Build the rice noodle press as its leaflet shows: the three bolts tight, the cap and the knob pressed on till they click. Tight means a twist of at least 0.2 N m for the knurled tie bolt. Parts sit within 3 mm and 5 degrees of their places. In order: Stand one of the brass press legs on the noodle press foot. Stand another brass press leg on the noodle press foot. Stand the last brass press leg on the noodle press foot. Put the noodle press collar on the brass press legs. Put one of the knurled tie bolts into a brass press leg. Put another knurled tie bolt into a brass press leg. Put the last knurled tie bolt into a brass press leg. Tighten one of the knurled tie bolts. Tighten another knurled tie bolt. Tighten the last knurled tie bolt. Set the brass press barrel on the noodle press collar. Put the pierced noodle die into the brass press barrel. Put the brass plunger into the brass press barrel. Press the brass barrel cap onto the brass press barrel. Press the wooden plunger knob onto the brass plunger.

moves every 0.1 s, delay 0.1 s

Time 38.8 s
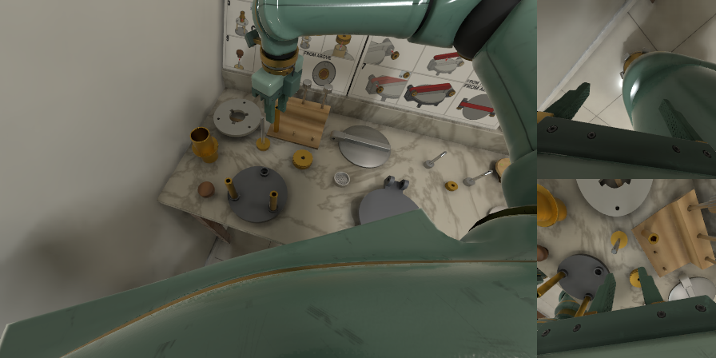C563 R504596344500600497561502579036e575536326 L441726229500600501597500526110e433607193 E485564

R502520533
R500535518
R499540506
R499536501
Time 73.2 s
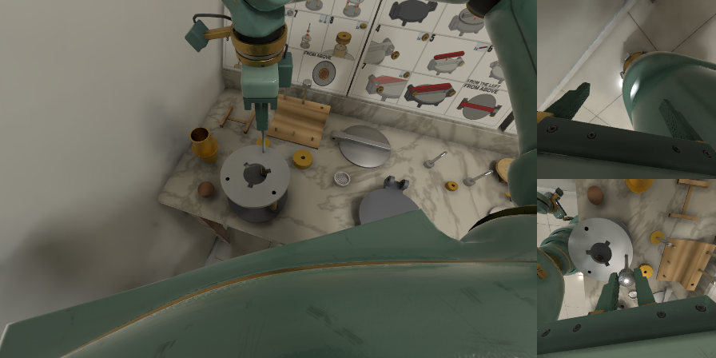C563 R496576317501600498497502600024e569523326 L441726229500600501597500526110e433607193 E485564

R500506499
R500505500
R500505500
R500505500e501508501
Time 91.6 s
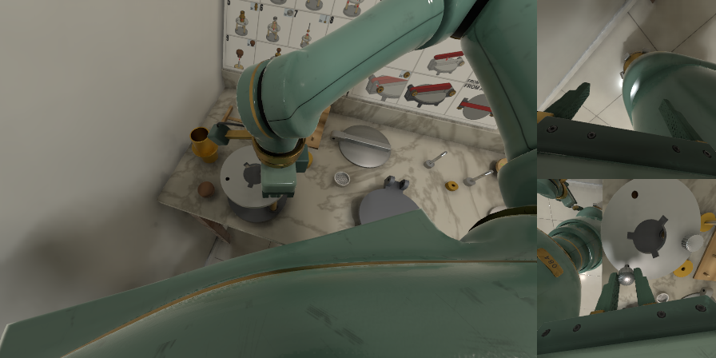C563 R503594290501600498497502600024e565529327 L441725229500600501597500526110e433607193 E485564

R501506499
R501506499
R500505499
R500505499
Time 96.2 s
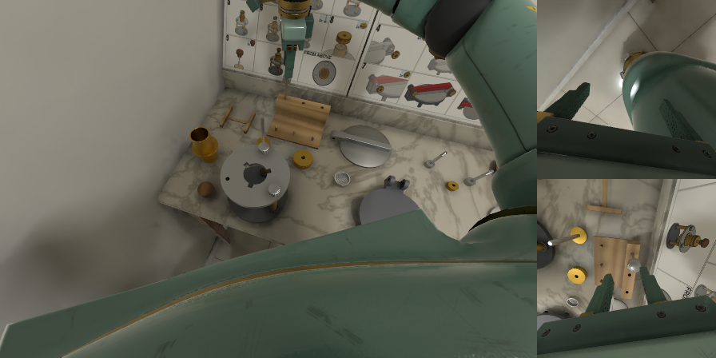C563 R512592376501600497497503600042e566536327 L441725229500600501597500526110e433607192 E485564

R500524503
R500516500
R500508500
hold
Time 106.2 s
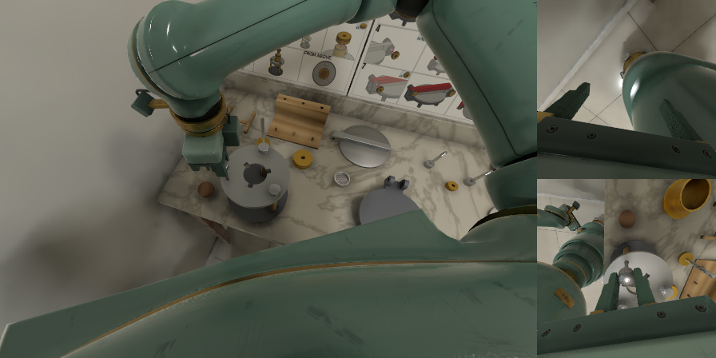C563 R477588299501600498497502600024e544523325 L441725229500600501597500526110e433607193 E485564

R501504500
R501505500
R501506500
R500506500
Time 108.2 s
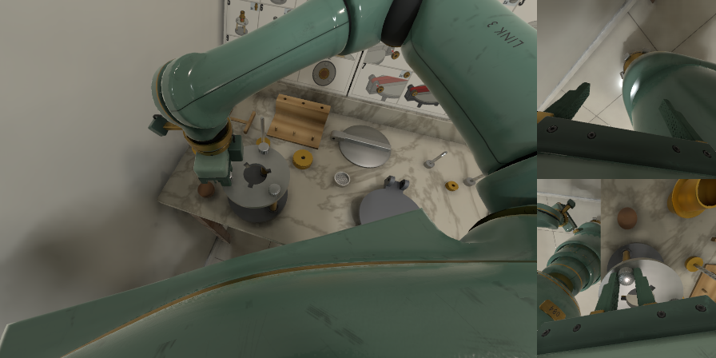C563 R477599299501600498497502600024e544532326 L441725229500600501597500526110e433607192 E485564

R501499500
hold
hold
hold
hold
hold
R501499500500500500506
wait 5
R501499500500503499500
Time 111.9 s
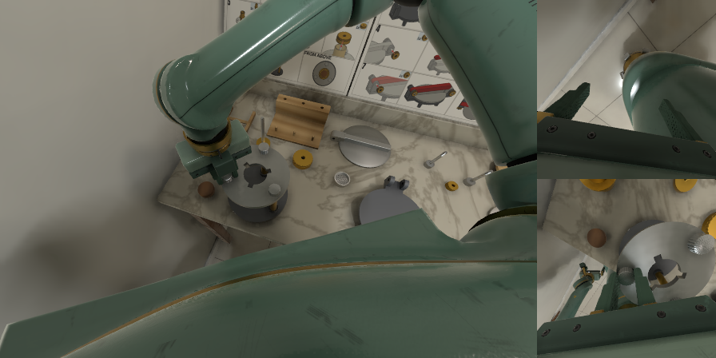C563 R478599299499600498589502546024e541519324 L441725229500600501597500526110e433607193 E485564

R501499500501541500500
R501499500501542499500
R501499500500542499500
R501499500500542500500
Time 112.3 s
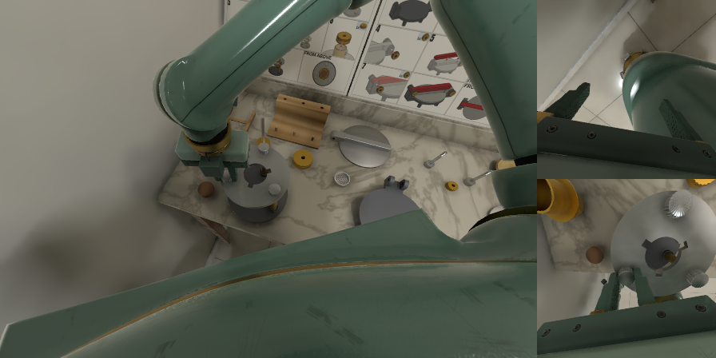C563 R478599299498600499600501490024e539513322 L441725229500600501597500526110e433607193 E485564

R501499501500542500500
R501499501500541499500
R501499500500539499500
R501499500501533499500
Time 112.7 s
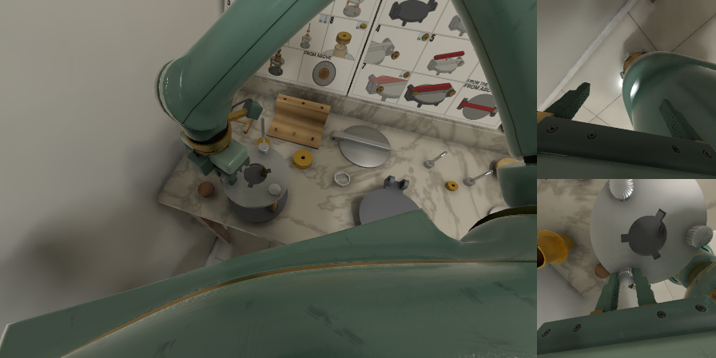C563 R478599299498600499577501436024e536506319 L441725229500600501597500526110e433607193 E485564

R501499500501527499500
R501499501501516499500
hold
hold
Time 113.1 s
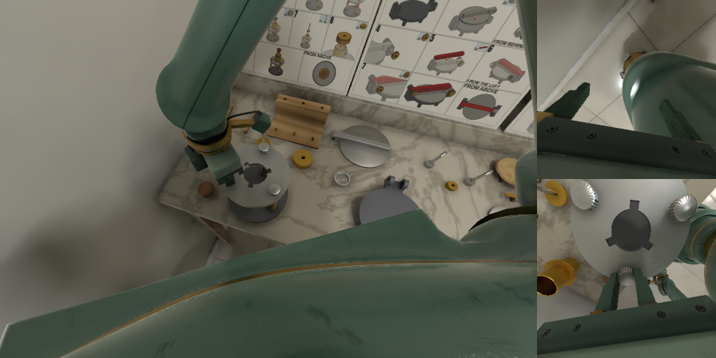C563 R478599298498600500553501415024e526490305 L441726229500600501597500526110e433607193 E485564

hold
R500500500500500500514
hold
hold
hold
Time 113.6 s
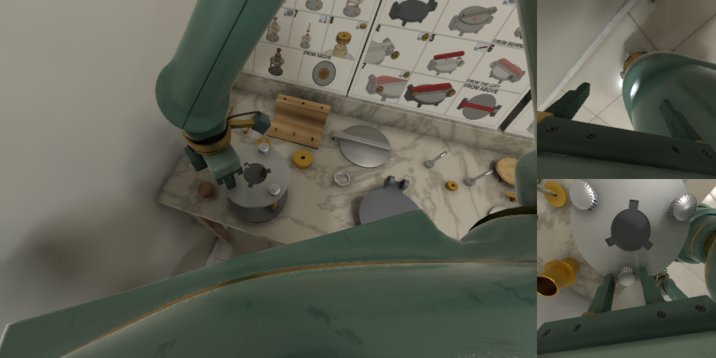C563 R478599298498600500553501415038e525490305 L441725229500600501597500526110e433607193 E485564

hold
hold
R501499499500487500500
R501499499500463500500
R501500500500445500500
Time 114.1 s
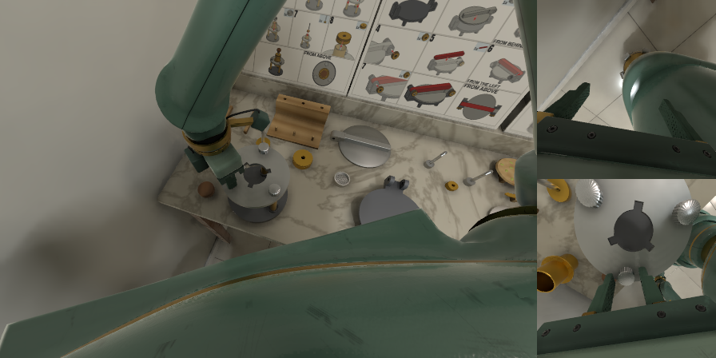C563 R478599298498600499571501430038e527492307 L441725229500600501597500526110e433607193 E485564

R500500501500438500500
R500500501500438500500
R500500501500439500500
R500500500499439500500
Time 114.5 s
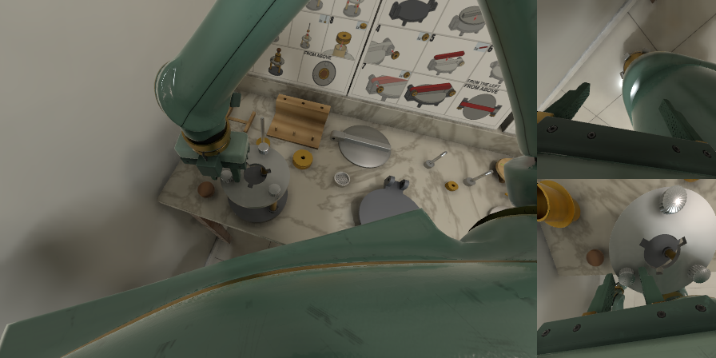C563 R478599299499600498600501500038e532499314 L441725229500600501597500526110e433607193 E485564

R500500500499438500500
R500500500500437500500
R500500500500438501500
R501500499500439500500
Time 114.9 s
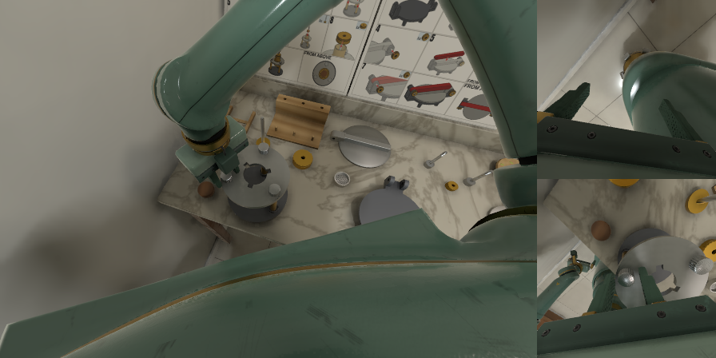C563 R477599299501600498562501579038e537509320 L441725229500600501597500526110e433607193 E485564

R501500499500438500500
R500500499500438500500
R500500500500438500500
R500500500500451500500
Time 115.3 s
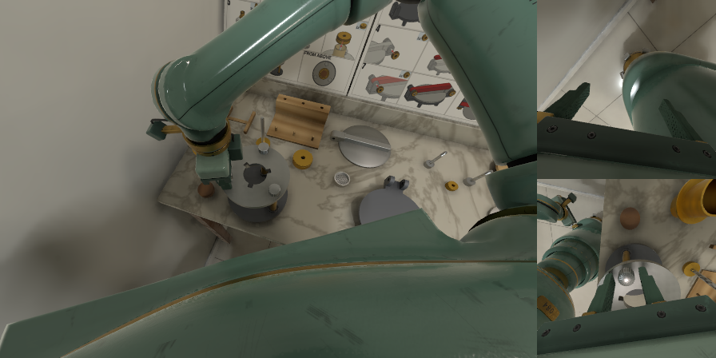C563 R477599299502600499477502597038e540519324 L441725229500600501597500526110e433607193 E485564

R500500499500475500500
hold
hold
hold
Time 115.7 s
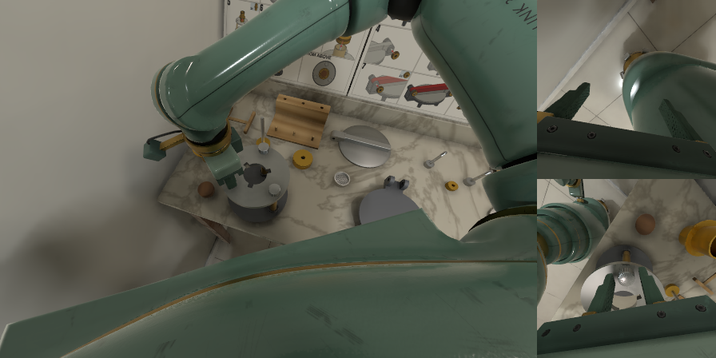C563 R477599299503600500446502584038e541523325 L441725229500600501597500526110e433607193 E485564

hold
R500499500500500500496
hold
R500500500500500500496
hold
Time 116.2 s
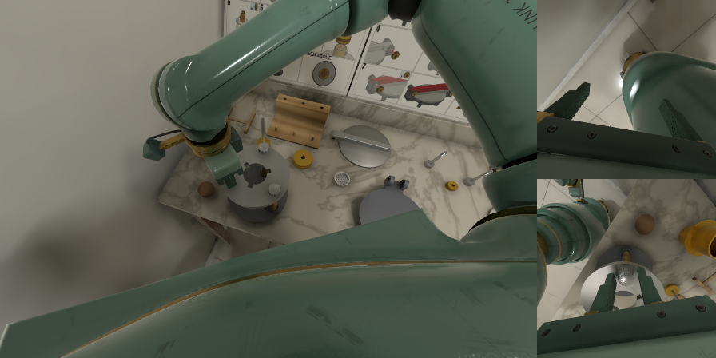C563 R477599299503600500446502584031e541523325 L441725229500600501597500526110e433607193 E485564

R500500499500501500496
hold
R500499500500500500496
hold
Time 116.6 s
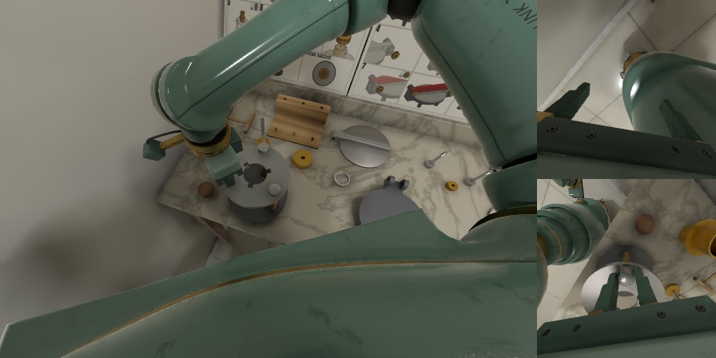C563 R477599299503600500447502585025e541523325 L441725229500600501597500526110e433607193 E485564

R500499500500500500496
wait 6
R500499500500509500500
R500499500500525500500
R500499500500537500500
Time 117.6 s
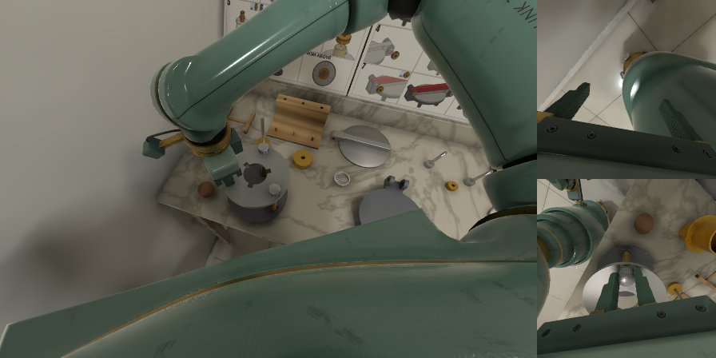C563 R477599299502600499461502592024e541521324 L441725229500600501597500526110e432607193 E485564

R500499500500541500500
R500499500500541500500
R500499500500541500500
R500499500500541500500
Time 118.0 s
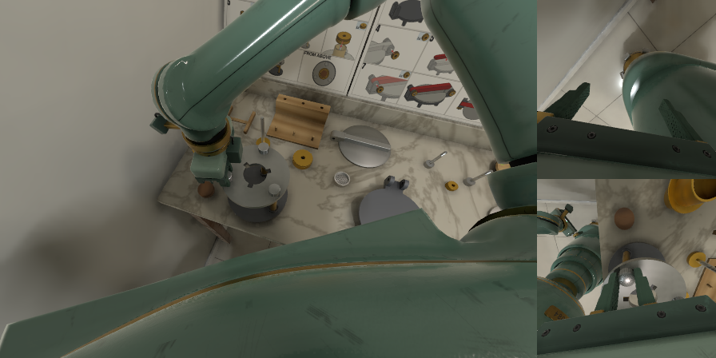C563 R477599299502600498512502599024e539517323 L441725229500600501597500526110e433607193 E485564

R500499499500541500500
R500499499500542500500
R501499499500542499500
R501499499500541499500
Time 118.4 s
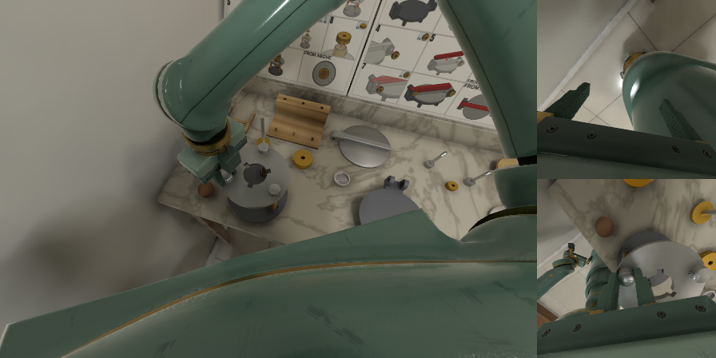C563 R477599299500600497566502575024e537510321 L441725229500600501597500526110e433607193 E485564

R501499499500540500500
R500499499500541500500
R500499499500541499500
R500499499500542499500
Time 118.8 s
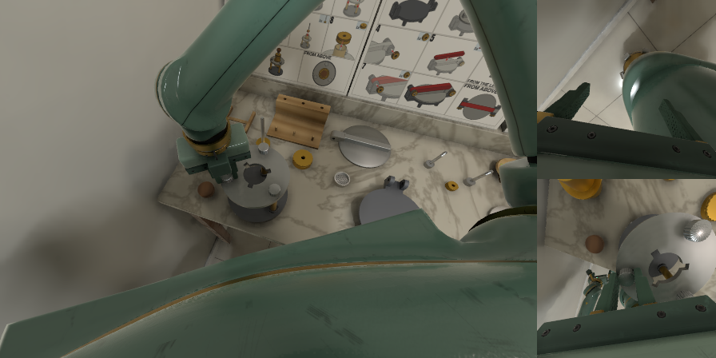C563 R477599299499600497597501526024e535504317 L441725229500600501597500526110e433607193 E485564

R500499499501541500500
R500499499501541500500
R501499499500541500500
R501499499500541500500
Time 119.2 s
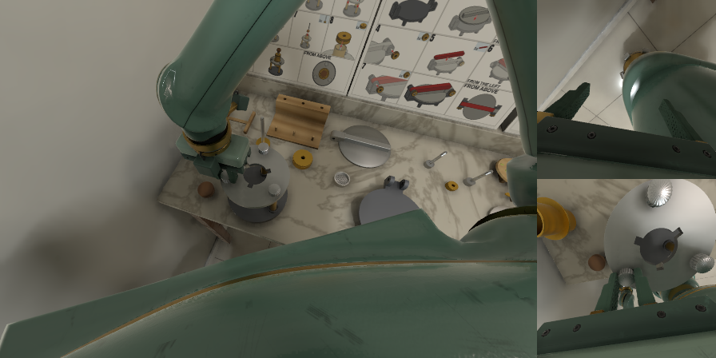C563 R478599299498600499591501459024e530496311 L441725229500600501597500526110e433607193 E485564

R500499499500541499500
R500499499500541499500
R500499499500532500500
R500499499500516500500
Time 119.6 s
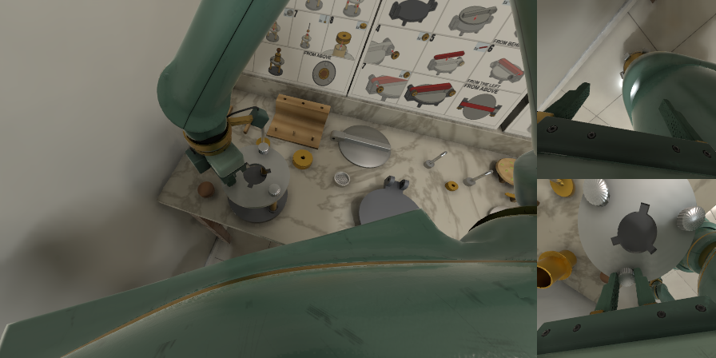C563 R478599299498600500560501420024e527491306 L441725229500600501597500526110e433607193 E485564

hold
hold
R500500499500500500514
hold
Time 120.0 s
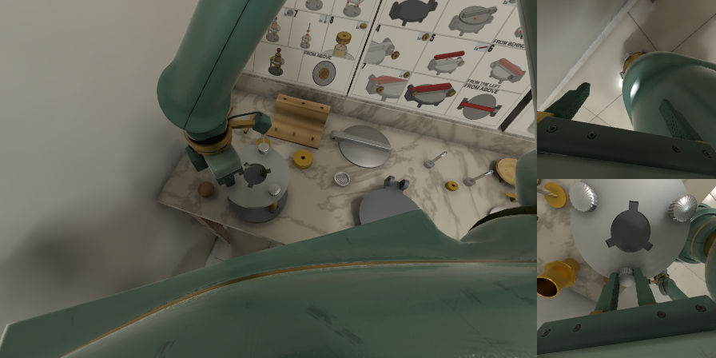C563 R478599298498600500553501415024e525490305 L441725229500600501597500526110e433607193 E485564

hold
R500499500
hold
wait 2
R500500500500487500500
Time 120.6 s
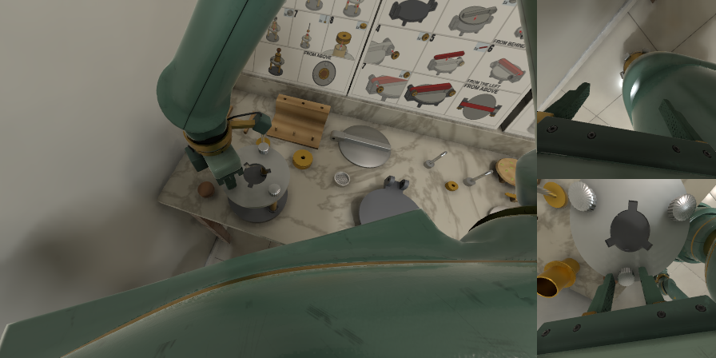C563 R478599298498600500553501415038e525490305 L441725229500600501597500526110e433607193 E485564

R501500500500463500500
R501500500500445500500
R500500500500438500500
R500500500500438500500
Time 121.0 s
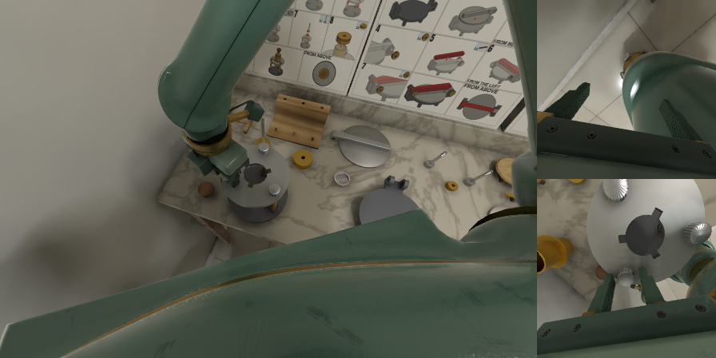C563 R478599299498600499585501447038e529494310 L441725229500600501597500526110e433607193 E485564

R500500500500438500500
R500500500500438500500
R500500500499438500500
R500500500499438500500
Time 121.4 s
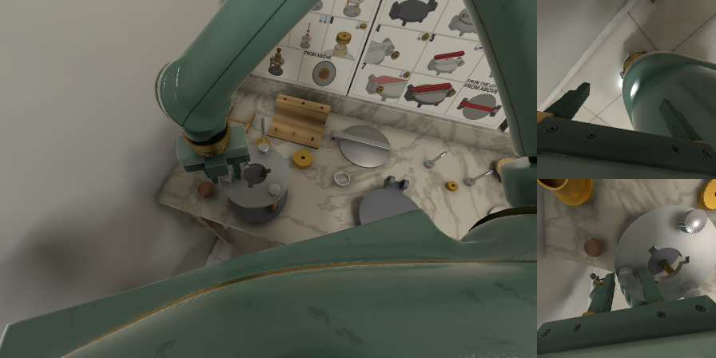C563 R478599299500600498594501533038e535504317 L441725229500600501597500526110e433607193 E485564

R500500500500439500500
R500500500500438501500
R500500499500438500500
R501500500500438500500
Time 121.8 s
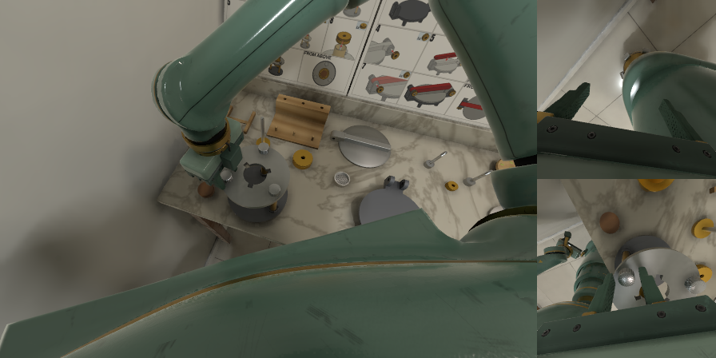C563 R477599299502600498533502594038e539514322 L441725229500600501597500526110e433607193 E485564

R500500500500438500500
R500500500500452500500
R500500499500476500500
R500499499500493500500
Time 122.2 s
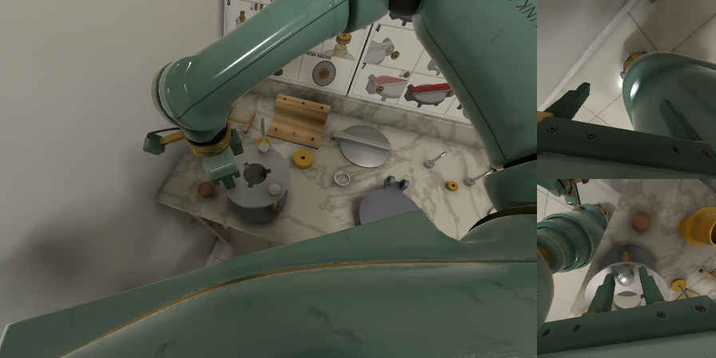C563 R477599299503600499452502588038e541522324 L441725229500600501597500526110e433607193 E485564

R500499499
hold
hold
R501500499500501500496
hold
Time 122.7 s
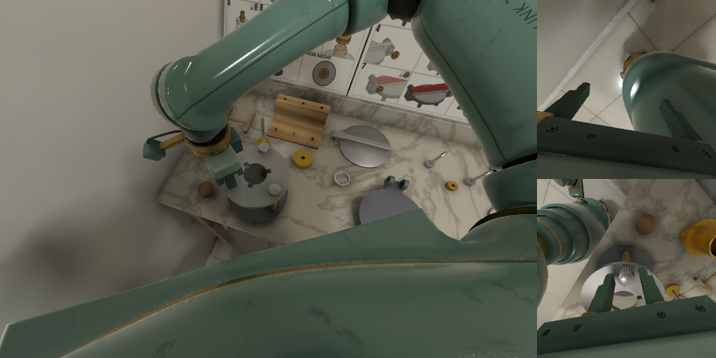C563 R477599299503600500447502585038e541523324 L441725229500600501597500526110e433607193 E485564

R500500500500500500496
hold
R500500500500500500496
hold
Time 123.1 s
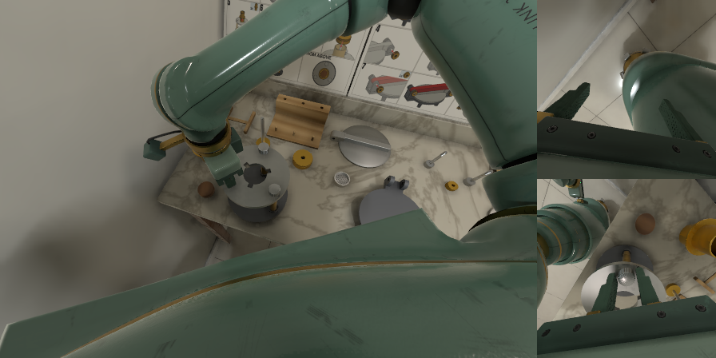C563 R477599299503600500447502585030e541523324 L441725229500600501597500526110e433607193 E485564

R500499499500500500496
hold
R500499499500500500496
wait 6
R500499499500509500500
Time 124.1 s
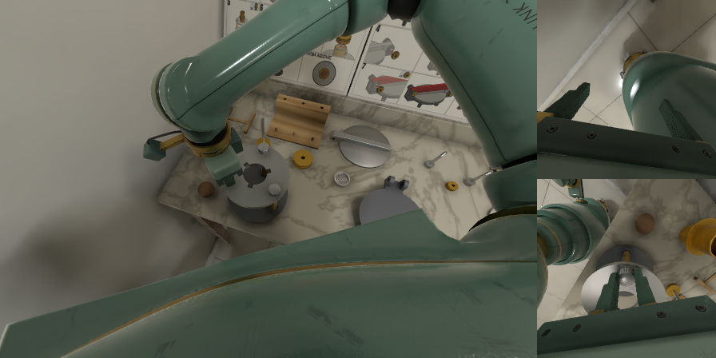C563 R477599298503600500447502585024e541523324 L441725229500600501597500526110e433607193 E485564

R500499499500525500500
R500499500500537500500
R500499500500540500500
R500499500500541500500
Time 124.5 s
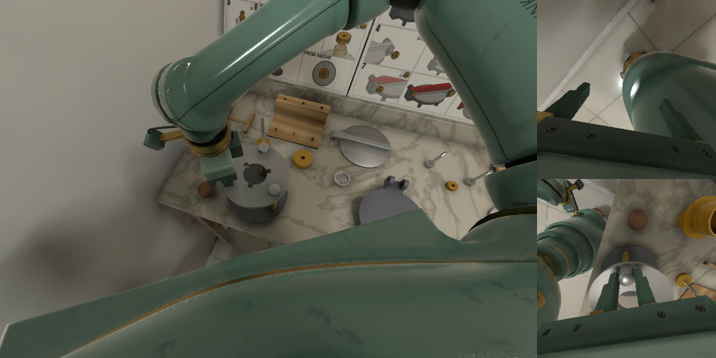C563 R477599299503600499476502597024e540520324 L441725229500600501597500526110e433607193 E485564

R500499500500541500500
R500499500501541500500
R500499500500541500500
R500499500500541500500
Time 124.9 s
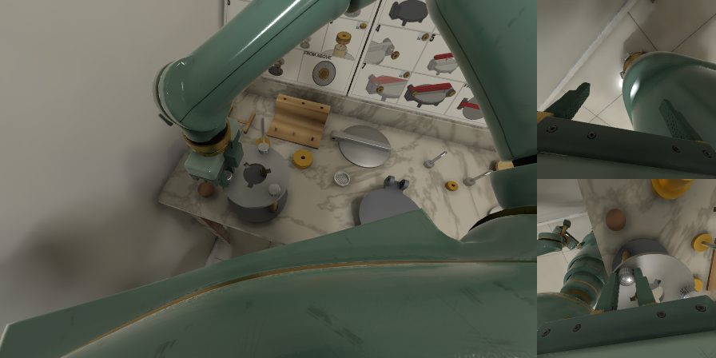C563 R477599299501600498534502594024e538513322 L441725229500600501597500526110e432607193 E485564

R500499500500541499500
R500499500500541499500
R500499500501541500500
R500499500501541500500
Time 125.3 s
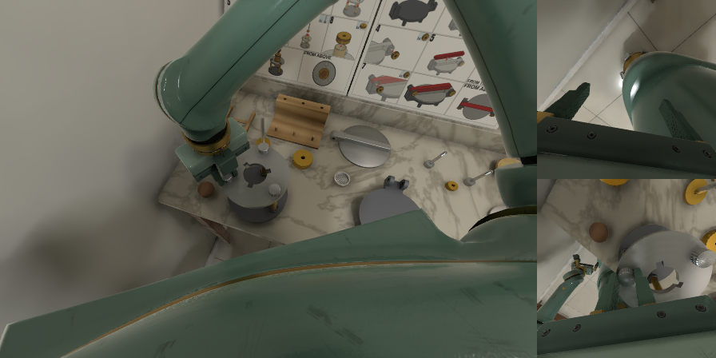C563 R477599299501600497581501559024e536507319 L441725229500600501597500526110e433607193 E485564

R500499500500541500500
R500499500500541500500
R500499499500541499500
R500499499500542499500
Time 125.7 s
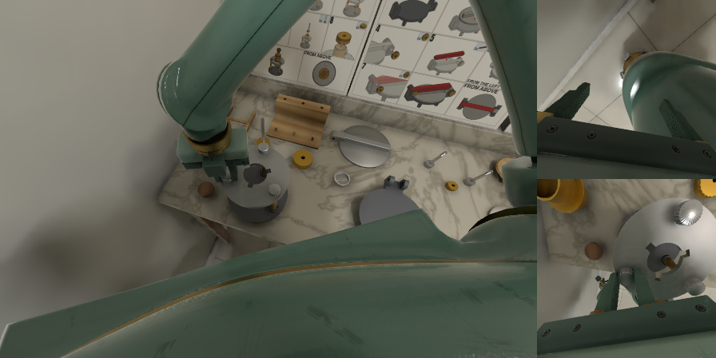C563 R478599299499600497600501503024e533501315 L441725229500600501597500526110e433607193 E485564

R500499499501542500500
R500499499501541500500
R500499500500540499500
R500499499500541499500
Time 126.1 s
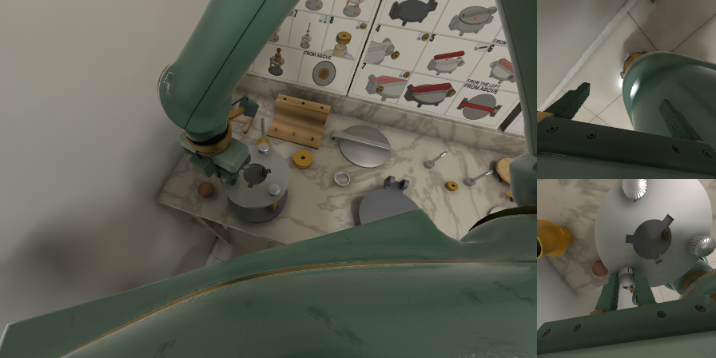C563 R478600299498600499580501439024e528493308 L441725229500600501597500526110e433607193 E485564

R500499500500532500500
R500499500500516500500
hold
hold
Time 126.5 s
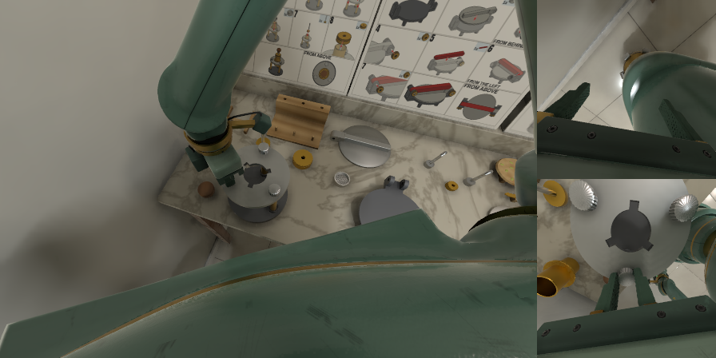C563 R478600299498600499553501415024e525490305 L441725229500600501597500526110e433607193 E485564

R500500500500500500515
R500500500500500500514
hold
hold
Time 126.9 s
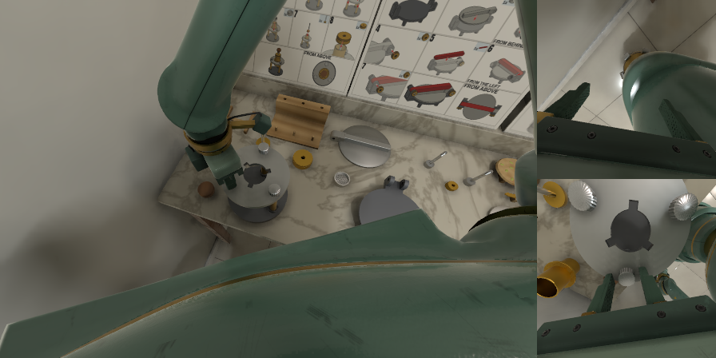C563 R478600299498600499552501415038e525490305 L441725229500600501597500526110e433607193 E485564

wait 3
R501499499500487500500
R501499499500463500500
R501500500500445500500
R500500501500438500500
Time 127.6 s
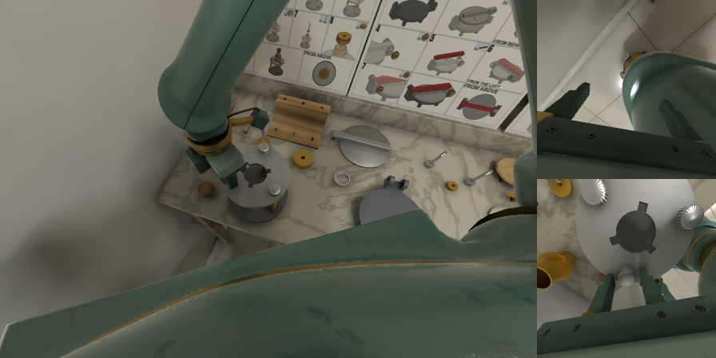C563 R478599298498600499571500429038e527492308 L441725229500600501597500526110e433607193 E485564

R500500501500438500500
R500500500500438500500
R500500499499438500500
R500500500499439500500
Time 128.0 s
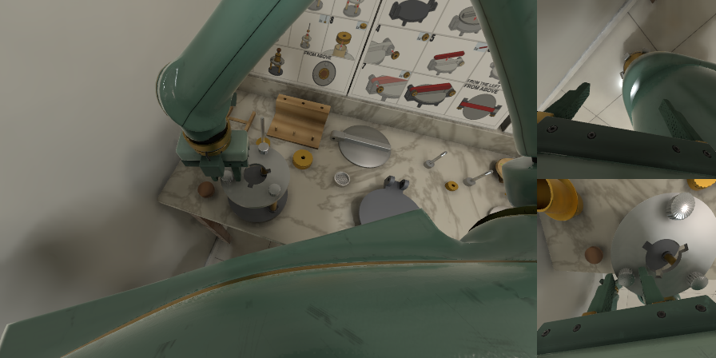C563 R478599299500600498599501511038e533502316 L441725229500600501597500526110e433607193 E485564

R500500500500438500500
R500500500500439501500
R500500499500438500500
R500500499500438500500
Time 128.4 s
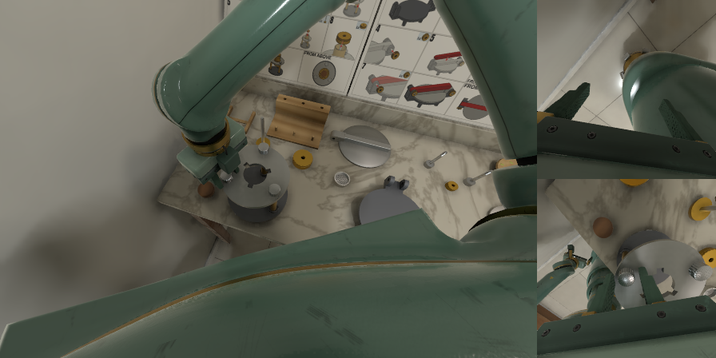C563 R477599299502600498544501590038e538514322 L441725229500600501597500526110e433607193 E485564

R500500500500438500500
R500500500500438500500
R501500500500452500500
R500500499500475500500
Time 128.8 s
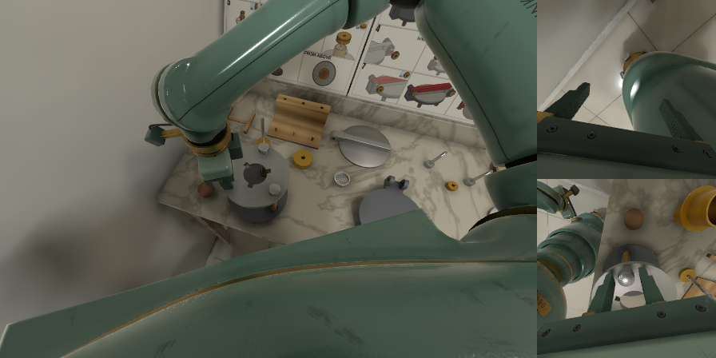C563 R477600299503600500467501594038e540521324 L441725229500600501597500526110e433607193 E485564

R500500499
hold
hold
hold
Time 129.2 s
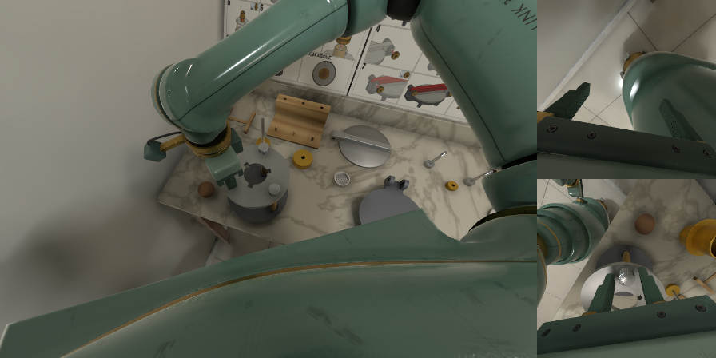C563 R477600299503600500447501585038e541523325 L441725229500600501597500526110e433607193 E485564

R500499500500501500496
hold
R500500500500500500496
hold
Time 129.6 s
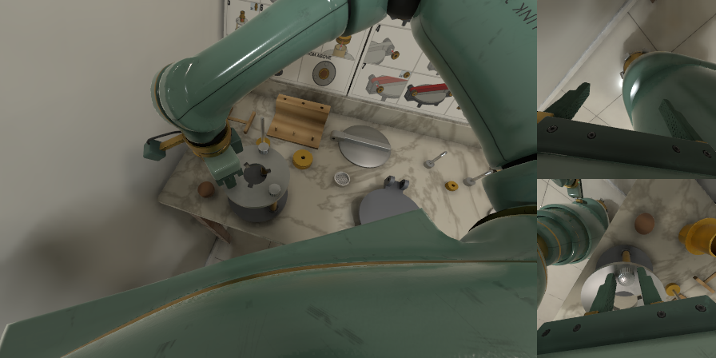C563 R477599299503600500448501585030e541523324 L441725229500600501597500526110e433607193 E485564

R500500499500500500496
hold
R500499500500500500496
hold
